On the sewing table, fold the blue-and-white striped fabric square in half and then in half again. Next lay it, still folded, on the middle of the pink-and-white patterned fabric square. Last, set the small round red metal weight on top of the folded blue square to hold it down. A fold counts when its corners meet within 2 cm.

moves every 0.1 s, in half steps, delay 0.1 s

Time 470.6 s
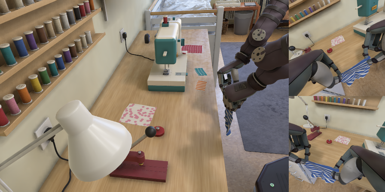C533 R577640460493588453402502518000t514535640i515545642m507538565r491537558l477536552e661521501 L573638432505598520598498482000t514464640i515454642m507463565r491464558l477465552e637526359

hold
hold
hold
hold
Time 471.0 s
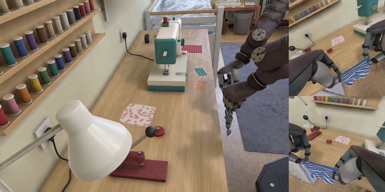C533 R577640460493588453402502518000t514535640i515545642m507538565r491537558l477536552e661521501 L573638432505598520598498482000t514464640i515454642m507463565r491464558l477465552e637526359

hold
hold
hold
hold
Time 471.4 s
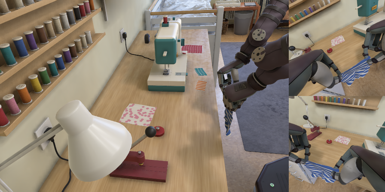C533 R577640460493588453402502518000t514535640i515545642m507538565r491537558l477536552e661521501 L573638432505598520598498482000t514464640i515454642m507463565r491464558l477465552e637526359

hold
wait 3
R501512502499500498500 L500514500499500498500
R499528504501500496500 L497528499501500496500
R489544506499500490500 L487544500499500490500
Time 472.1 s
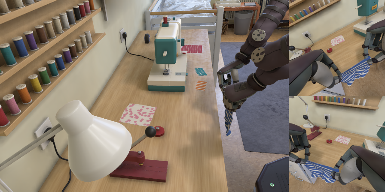C533 R577642461494588453402503518000t514535640i515545642m507538565r491537558l477536552e660522501 L573640432506598520598497482000t514464640i515454642m507463565r491464558l477465552e636527359

R478552505498500486500 L476550504498500486500
R463552508496500482500 L462552506496500482500
R451548510496500480500 L451548510496500480500
R439540511496500480500 L439540511496500480500
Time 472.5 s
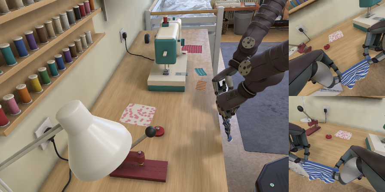C533 R572651462503587452402513518000t514535640i515545642m507538565r491537558l477536552e649528499 L567649433516597518598487482000t514463640i515454642m507463565r491464558l477465552e624536358

R429532514496500482500 L428532512496500482500
R423524516498500486500 L421524515498500486500
R419516517498500488500 L419518515499500490500
R417510516 L416512514500500494500
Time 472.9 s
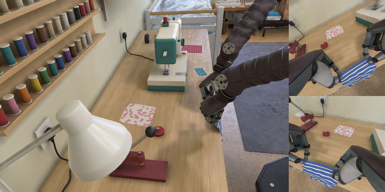C533 R559656464512586450404523517000t515535640i515545642m507538565r491537558l477536552e638536493 L554654435526595516596477483000t514463640i515454642m507463565r491464558l477465552e612549358

R418506518 L419506515
R421504517 L421502515e463550522
R427502515 L426500513
R437500514 L437498512
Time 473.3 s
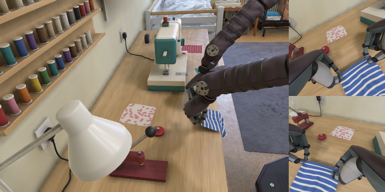C533 R544657467513585450405525517000t515535640i515545642m507538565r491537558l477536552e630543490 L540655438527595516595476482000t514463640i515454642m507463565r491464558l477465552e605559361

R449498510 L448498508
R463496508 L463498508
R475496506 L474498504
R487498504
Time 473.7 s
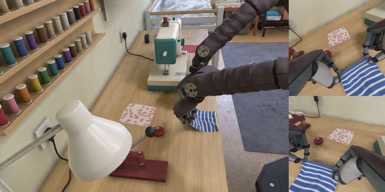C533 R537657468513586450405525517000t515535640i515545642m507538565r491537558l477536552e627548489 L532655439527595516595476482000t514463640i515454642m507463565r491464558l477465552e602564363

L494496502
hold
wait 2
R509492501502500506500 L508494499500500506500
R517486501502500512500 L517488501502500512500
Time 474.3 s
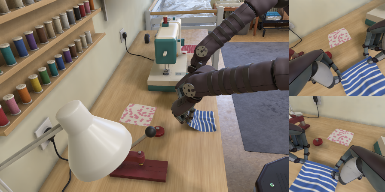C533 R536658468513586450405524517000t515535640i515545642m507538565r491537558l477536552e626548489 L531655439527595516596476483000t514463640i515454642m507463565r491464558l477465552e602564364

R527480500504500520500 L529480499504500520500
R535480497506500525500 L539478496504500524500
R542482495506500532500 L548480493506498532500
R548486493505500534500 L556486491505500534500
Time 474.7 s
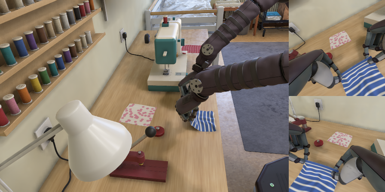C533 R540655468502588452402512518000t514535640i515545642m507538565r491537558l477536552e633542494 L535652439515597518598488482000t514464640i515454642m507463565r491464558l477465552e608553362

R546490494506500532500 L554492491506500532500
R538494494504500526500 L548496491504500526500
R532498494505500522500 L543502488502500520500
R530498495503500522500e518516570 L539502490502500520500
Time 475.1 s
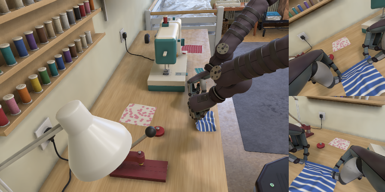C533 R546653467486588455402494518000t514535640i515545642m507538565r491537558l477536552e638540507 L543651438497598521598507482000t514464640i515454642m507463565r491464558l477465552e617539370

R536502495504500526500e518524576 L541508489504500524500
R541506495506500532500e515534579 L543510490505500530500
R544512494507500536500 L546514492507500536500
R546516494506500538500 L548518493509500541500
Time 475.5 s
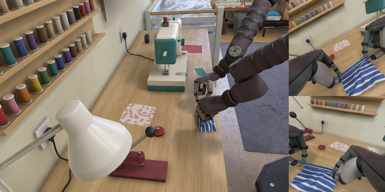C533 R551654466472586458404477517000t514534640i515545642m507538565r491537558l477536552e641544519 L549653436483596523596521482000t514464640i515454642m507463565r491464558l477465552e618539366

R544522492504500539500 L546524494509500541500
R540524494505500534500 L544526494508500537500
R532522494503500528500 L534524495507500529500
R520514496 L522514497
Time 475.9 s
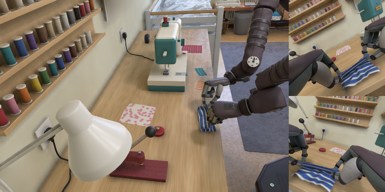C533 R557658465454580462411457516000t514534640i515545642m507538565r491537558l477536552e639553526 L556657435462588527589543483000t514464640i515454642m507463565r491464558l477465552e612547362

hold
hold
L502500499501498502500
hold
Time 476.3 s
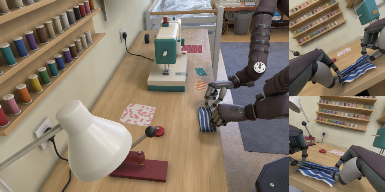C533 R559659465450578462414452516000t514534640i515545642m507538565r491537558l477536552e638555527 L558658435458586529586548484000t514464640i515454642m507463565r491464558l477465552e611549362

L502500499501500502500
hold
hold
hold
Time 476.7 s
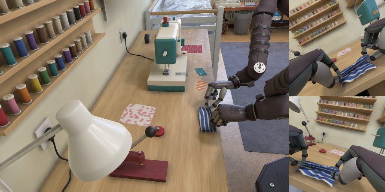C533 R559659465450578462414452516000t514534640i515545642m507538565r491537558l477536552e638555527 L558658435457585529586549485000t514464640i515454642m507463565r491464558l477465552e610550362

R508502499502500508500 L508504498500500506500
R516508497502500512500 L513510496501500510500
R520512496502500512500 L518514496502500512500
R518510496501500510500 L514510498503500510500
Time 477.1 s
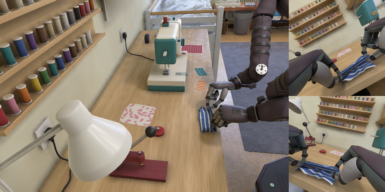C533 R560660465446575462416448515000t514534640i515545642m507538565r491537558l477536552e637558528 L559660435453583529584552485000t514464640i515454642m507463565r491464558l477465552e608552362

R510502497t501506497i501494496m500499502r500498502l500499502 L508502498t501495498i501506497m500501502r500501503l501501502
R504496499t501496499i500507499m500497508r500496508l500498505 L504496499t501505499i501494498m500502509r500502506l501502505
R500494500t501489499i500516499m499498509r500498508l501496508 L500494500t501512500i500485500m500500509r500505509l501503509
R503496501t501489500i500517500r500498510l501497507 L502496499t501514500i500485499m499501511r500503509l500502508
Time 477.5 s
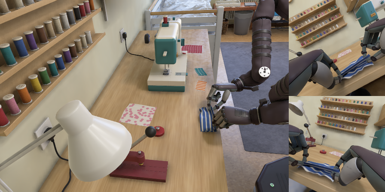C533 R561660464444574463417446515000t515530639i515551640m507535573r491533564l477533557e636559528 L560660435451582530583554485000t515469639i516448640m507464573r491466564l478467557e608554362

R513496502m500500503l500499505 L511496494l500501505
R526496502i500503500m500500503l500500503 L524496488t500503500i500497500r500500503
R544494505m500500505 L538494480
R552494506 L546494475m500500501
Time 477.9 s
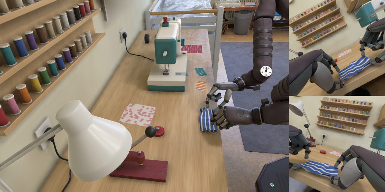C533 R565660465444574463417446515011t515522639i515562641m507535577r491532570l478532562e638558529 L563660433451582530583554485011t515478640i515438641m506465579r491468570l478468562e609553361

R546492506 L541494478
R533492504 L531492484
R523492501 L522492489
R520492502 L518492490
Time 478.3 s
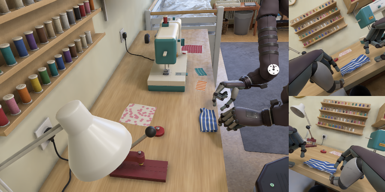C533 R571659466444574463417446515012t515522640i515562641m506535580r491532570l478532563e640556530 L569658430451582530583554485011t515477640i515438641m506465580r491468570l478468562e610551360

R520492502 L518492490
R520492502 L518496492e505488509
R520492502 L523504495499502498500e507468561
R520492502 L521500493e517444612
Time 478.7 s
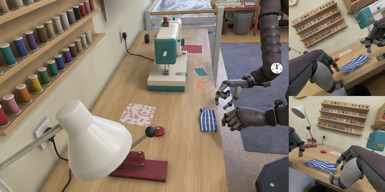C533 R575658466444574463417446515012t515522640i515562641m506535580r491532570l478532563e642555531 L572658428452582530583554485011t515477640i515438641m506465580r491468570l478468562e611548362

R518492505 L512488492500500500500e528436626
R516488505 L504482492499498503500e525456584
R514486504 Le513480540
R515488501e516492510
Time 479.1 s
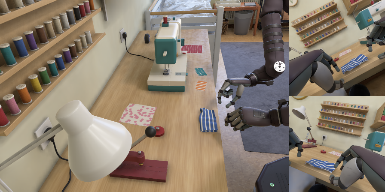C533 R577656467444574462417446515012t515522640i515562641m506535580r491532570l478532563e643553531 L573657427452582530583554485011t515477640i515438641m506465580r491468570l478468562e615540378

R520502496501498496500e526528548 L499498498500498500500
R523508493500498494500e547576594
R516494499499498498500e579610630
R511478507499500503500e604634635
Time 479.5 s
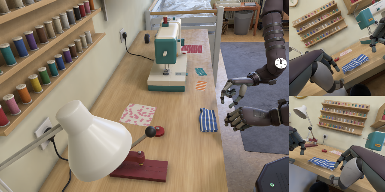C533 R581657466447576462416448514012t515522640i515562641m506535580r491532570l478532563e650562544 L573657427451582530583554485011t515477640i515438641m506465580r491468570l478468562e615540378

R511480507501500502500e610658620
R512484505e614682600
R507476508499500503500e619690575 Le500500500
R502472514497500505500e598644544
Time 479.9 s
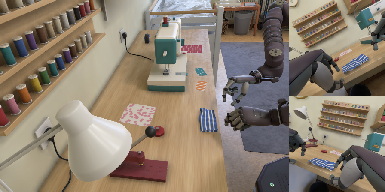C533 R582653467446576463416448515012t515522640i515562641m506535580r491532570l478532563e669591562 L573657427451582530583554485011t515477640i515438641m506465580r491468570l478468562e615540378

Re559580521
hold
L501500497
hold
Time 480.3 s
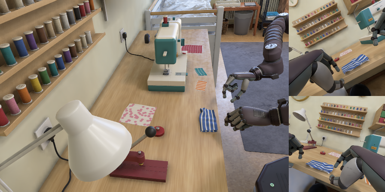C533 R582651469445575462417446515012t515522640i515562641m506535580r491532570l478532563e677601565 L573657427451582530583554485011t515477640i515438641m506465580r491468570l478468562e615540378

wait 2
R501498497
hold
R501498496
R501498497
hold
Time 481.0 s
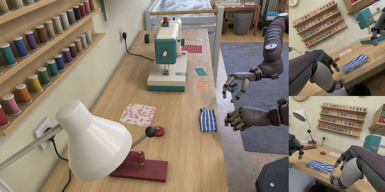C533 R582651469445574462417446515012t515522640i515562641m506535580r491532570l478532563e677601565 L573657427451582530583554485011t515477640i515438641m506465580r491468570l478468562e615540378

hold
R501498508506500504500t500499500i500501500 L492478501t500509500i500491500
R497500518509502508500 L482462504498504501500t500521500i500479500
R493502532514502510500 L475456514493518498500t500522500i500478500
R491504543519502513500 L474466523486534496500
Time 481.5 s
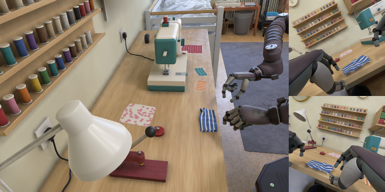C533 R582651471443574465419443514013t515521640i515563641m506535580r491532570l478532563e678601565 L571653428452582530582554484032t515491640i515423641m506465580r491468570l478468562e620535376

R487506550522502516500 L474474529479548494500
R485506553522502516500 L472476532475554493500t500502500
R487506552522502516500e533508504 L472480532475558493500
R488506548521502514500e531514505 L471482533475558493500
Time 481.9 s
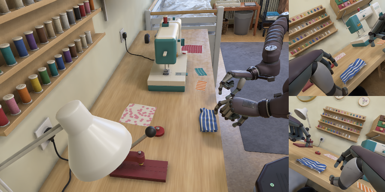C533 R579652480436572475424435507013t515521640i515563641m506535580r491532570l478532563e683600566 L567649433463588531576548455046t515501640i515415641m506465580r491468570l478468562e627529372

R491504538517502513500e523512501 L471488533475558493500
R493502530514502510500e515506501 L471492534474558491500
R495500518 L473498534474556491500
L474502531475554493500
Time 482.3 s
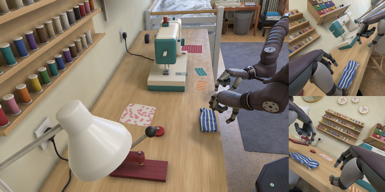C533 R577653487430570483429429501013t515521640i515563641m506535580r491532570l478532563e687601567 L562647440478594527556535425047t515502640i515415641m506465580r491468570l478468562e627531367

L479506526479546494500
L486510521486536494500
L489510518488528495500
L489510518491524499500e444638384
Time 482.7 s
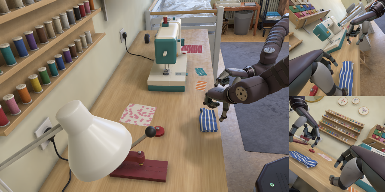C533 R576653488430570483429429500013t515521640i515563641m506535580r491532570l478532563e687601567 L559649444489598519535522409047t515502640i515415641m506465580r491468570l478468562e618543355

L480502515490526501500
L473504519487534498500
L471510526482546495500
R502500499 L477518533480550492500
